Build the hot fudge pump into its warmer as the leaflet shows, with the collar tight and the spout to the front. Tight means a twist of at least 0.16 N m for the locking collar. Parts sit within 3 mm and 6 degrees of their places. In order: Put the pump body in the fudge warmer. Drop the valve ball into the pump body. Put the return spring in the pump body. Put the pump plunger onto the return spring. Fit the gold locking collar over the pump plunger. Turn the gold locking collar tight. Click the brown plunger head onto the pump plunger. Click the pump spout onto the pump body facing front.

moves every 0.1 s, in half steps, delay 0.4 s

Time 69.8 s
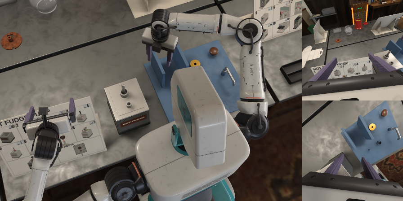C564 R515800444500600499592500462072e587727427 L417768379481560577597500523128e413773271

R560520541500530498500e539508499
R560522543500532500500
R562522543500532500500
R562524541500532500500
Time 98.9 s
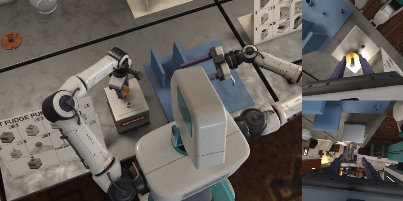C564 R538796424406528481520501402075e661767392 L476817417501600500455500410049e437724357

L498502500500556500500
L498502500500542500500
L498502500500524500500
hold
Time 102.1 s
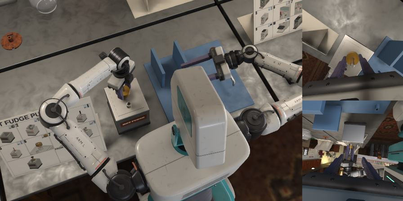C564 R538796424406528481520501402075e661767392 L476817416499600500562500579049e427744360

L500502500500576500500
L500502500500576500500
L500500500500576500500
L500500502500574500500e498504500
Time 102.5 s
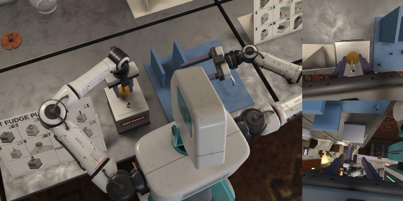C564 R538796424406528481520501402075e661767392 L476817416500600501593500538049e426745360

L500500500500564500500
L500502500500548500500
L500502500500526500500
hold
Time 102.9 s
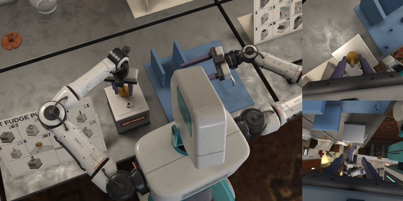C564 R538796424406528481520501402075e661767392 L476817416500600501596500473049e425748360

L500502500500502500500
hold
hold
L500502500500500500514
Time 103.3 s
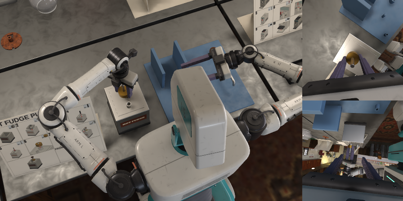C564 R538796424406528481520501402075e661767392 L475817416500600501588500452049e425749360

L500502500500500500512
hold
hold
hold
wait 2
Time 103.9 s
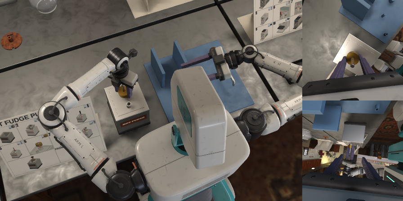C564 R538796424406528481520501402075e661767392 L475817416500600501587500451049e425749360

hold
L500500500500474500500
L500500500500446500500
L502500500500424500500
L502500500500408500500e504484499
L502500500500402500500
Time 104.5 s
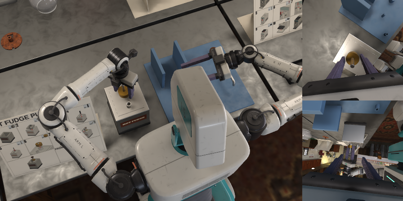C564 R538796424406528481520501402075e661767392 L475818416500600501589500454061e425749360

L500500500500400500500
L500502502500400500500
L502502502500402500500e504484499
L502500502500402498500
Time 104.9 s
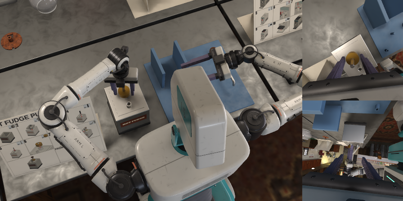C564 R538796424406528481520501402075e661767392 L476818416500600501599500515061e426746360

L502498502500400498500
L498500502500400500500
L498500502500402500500e507480497
L500500500500402500500
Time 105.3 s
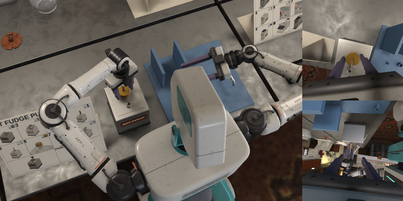C564 R538796424406528481520501402075e661767392 L476818416499600500568500573061e427744360

L500498500500400500500
L500498500500400500500
L500500502500402498500
L498500502502402500500e507478495
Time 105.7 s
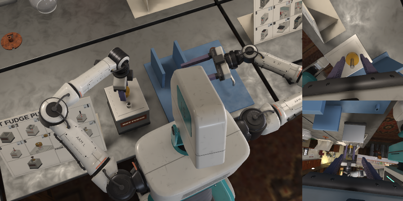C564 R538796424406528481520501402075e661766392 L476818417499600500498500600061e428741360

L498500500500400500500
L498498500500402500500
L498500500500402500500e511478496
L498500500500400500500
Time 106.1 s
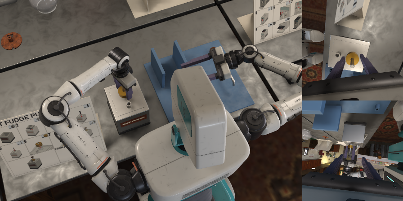C564 R538796424406528481520501402075e661766392 L476818417500600500423500563061e430736359

L500500500500400500500
L498500500500402500500
L498500500500402500500e515474495
L500500498500402500500
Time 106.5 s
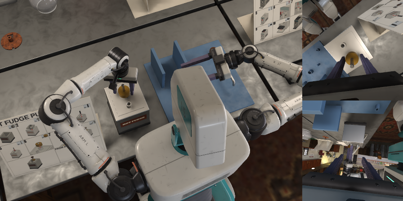C564 R538796424406528481520501402075e661766392 L476818417500600500400500492061e432732359

L500500498502402500500
L500500498500400500500
L500500498500400498500
L500500500500402500500
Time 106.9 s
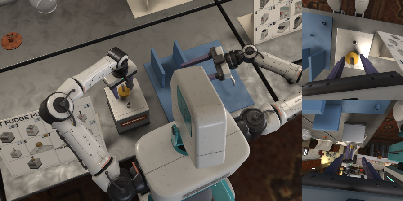C564 R538796424406528481520501402075e661766392 L475818417501600500434500425061e435726358

L500500498500404500500e529472497
L500498500500418500500
L500498498500438500500
L500500500500466500500
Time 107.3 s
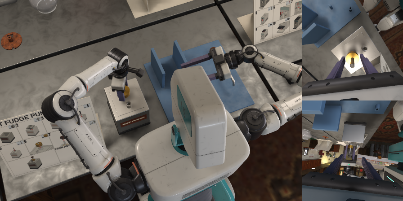C564 R538796424406528481520501402075e661766392 L475818417501600501496501400061e438723357

L500502500500490500500
hold
hold
L500500500500500500496
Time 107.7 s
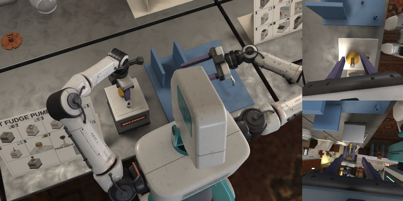C564 R538796424406528481520501402075e661767392 L475817417500600501555501417061e444717356

L502500498
L502500498500500500496
hold
L500500500500500500496
hold
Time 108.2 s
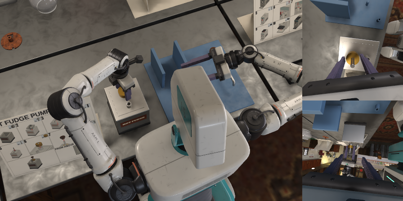C564 R538796424406528481520501402075e661767392 L475818417500600501559501419061e444717357

L500500500500500500496
L500500500500500500496
L500500500500500500496
L500500500500500500496
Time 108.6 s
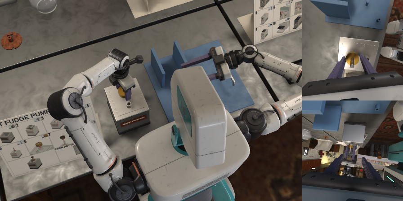C564 R538796424406528481520501402075e661767392 L475818416500600501559501419055e444717357

hold
L500500500500500500496
L500500500500500500505
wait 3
L500500500500520500500
L500500500500540500500
L500500500500556500500
L500500502500568500500
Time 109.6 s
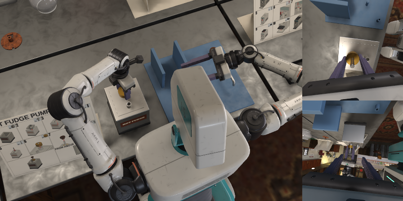C564 R538796424406528481520501402075e661767392 L475818416500600501559501419050e444717357

L500500502500574500500
L500502502500574500500
L500500502500572500500
L500500502500572500500
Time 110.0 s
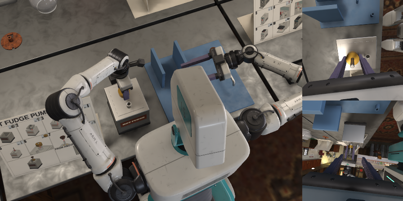C564 R538796424406528481520501402075e661767392 L475818417500600501535501406049e442719357

L500500502500574500500
L500500502500574502500
L500500502500574502500e493512503
L500500502500574500500
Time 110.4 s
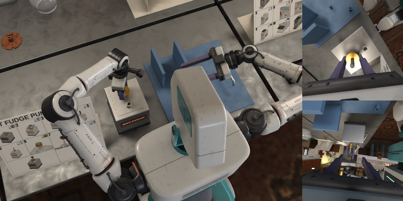C564 R538796424406528481520501402075e661767392 L475818417501600501472501404049e436725358

L500500502500572500500
L500500500500570500500
L500500500500562500500
L500500500500548502500
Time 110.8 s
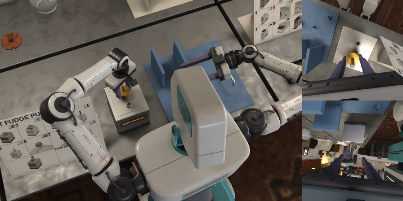C564 R538796424406528481520501402075e661767392 L476818417501600500424501435050e434729358

L500500500500526502500
hold
L498500500500500500500
hold
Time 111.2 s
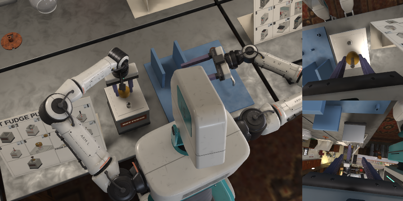C564 R538796424406528481520501402075e661767392 L476818418501600500402501479049e432732359

L498500500500502500500
L500500500500518500500
L500500500500536500500
L500500500500552500500
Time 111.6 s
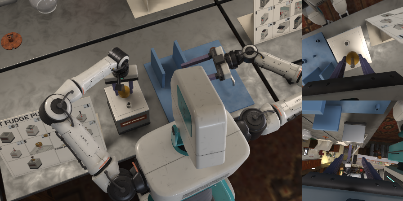C564 R538796424406528481520501402075e661767392 L476818418501600500401501486049e432733359

L500500500500564500500e498506502
L500500500500568500500
L500500498500568502500
L500500498500568502500
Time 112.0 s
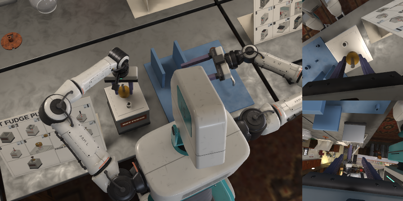C564 R538796424406528481520501402075e661767392 L476818418501600500400501505049e431734359

L500500498500568500500
L500500498500568500500
L500500500500568500500
L500500500500570500500
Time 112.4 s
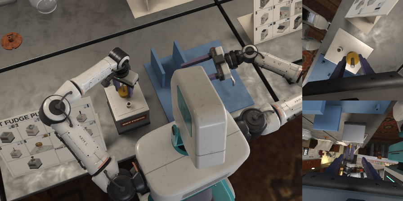C564 R538796424406528481520501402075e661767392 L477818417500600500416500555050e430736359

L500498500500568500500e498504500
L498498500500556500500
L498498500502542500500
L498498500502524500500
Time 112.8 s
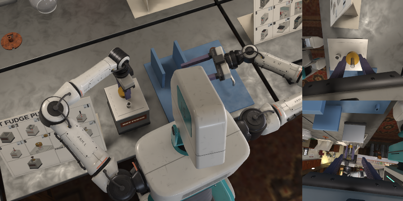C564 R538796424406528481520501402075e661767392 L477818417500600500456500590049e429739360

hold
hold
L500498500500520502500
L500500502500540502500
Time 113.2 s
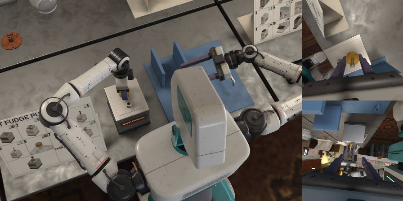C564 R538796424406528481520501402075e661767392 L477818417500600500494500600050e428741360

L500500500500558500500
L498500500500570500500
L498500500500574500500
L498500500500576500500e496506499
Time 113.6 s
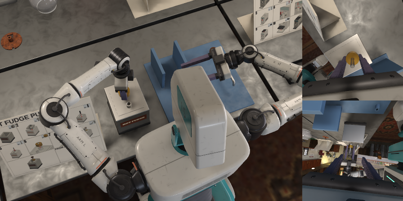C564 R538796424406528481520501402075e661767392 L477818417499600500506500600050e428741360

L498500500500576500500
L500500500500576500500
L498500500500576500500
L498498500500576500500
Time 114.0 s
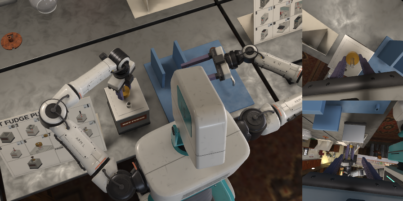C564 R538796424406528481520501402075e661767392 L476818416499600500556500583049e427744360

L498498500500576500500
L498498502500576500500e498502500
L498498500500576500500
L498498500502574500500
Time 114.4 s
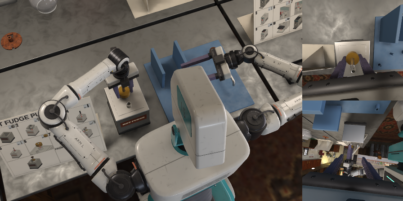C564 R538796424406528481520501402075e661767392 L476818416500600501595500531049e426747360

L500498500502562500500
L500498500500548502500
L500498500500528502500
hold
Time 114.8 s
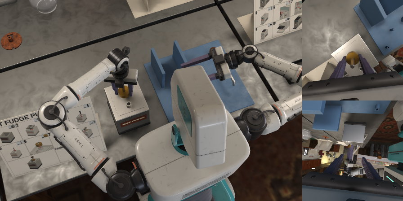C564 R538796424406528481520501402075e661766392 L475818416500600501596500473050e425749360

hold
hold
hold
hold
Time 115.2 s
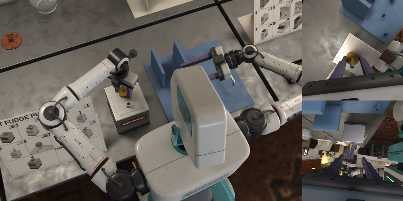C564 R538796424406528481520501402075e661766392 L475818416500600501588500452049e425750361

L502496498
hold
hold
L500496500
hold
L500496500500500500514
L500496500500500500512
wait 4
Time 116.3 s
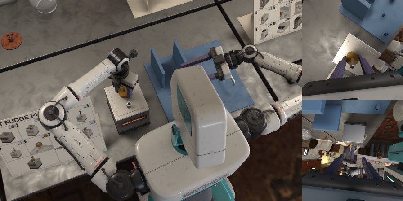C564 R538796424406528481520501402075e661766392 L476818416500600501588500452049e425750361

hold
hold
hold
hold
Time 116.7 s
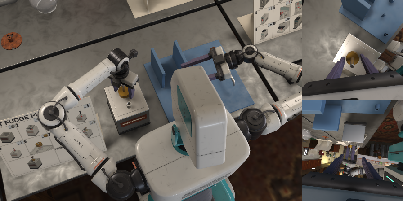C564 R538796424406528481520501402075e661766392 L476818416500600501588501452063e425749360

hold
hold
L500502500
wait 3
L500500500500474500500
L500502500500446500500
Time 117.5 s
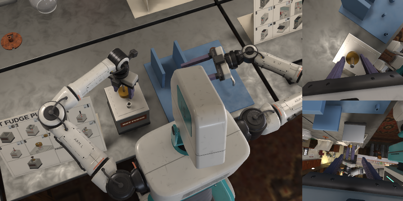C564 R538796424406528481520501402075e661766392 L476818416500600501588500452061e425749361

L500502500500424500500e503488496
L502500500500408500500
L502498500500402500500
L500500502500402500500
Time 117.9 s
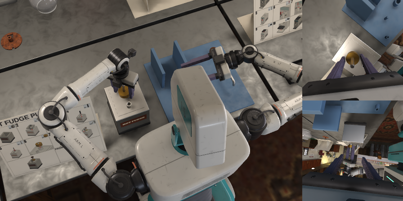C564 R538796424406528481520501402075e661766392 L476818416500600501594501465061e425749361

L500500502500400498500e502484498
L502500500500400498500
L502500500500402500500
L502500502500402500500
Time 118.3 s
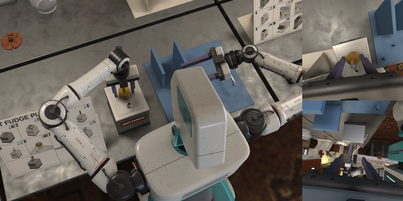C564 R538796424406528481520501402075e661767392 L476818416499600501594501533061e426747360

L499500504500400500500e507482497
L500500502500400500500
L500498502502402500500
L500500502502402498500
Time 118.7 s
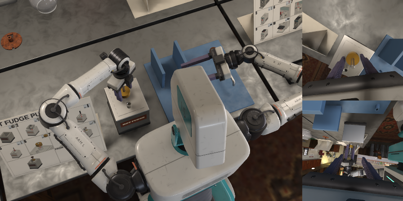C564 R538796424406528481520501402075e661766392 L476818416499600500545500589061e427744360

L500502502500400498500
L500500500500400500500e509480497
L498500500500402500500
L498498500500402500500
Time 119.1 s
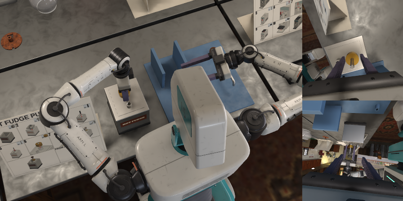C564 R538796424406528481520501402075e661767392 L476818417499600500461500592061e428740360

L498500500500400498500e509478497
L500500500500402500500
L500500498500402500500
L498500500500400500500
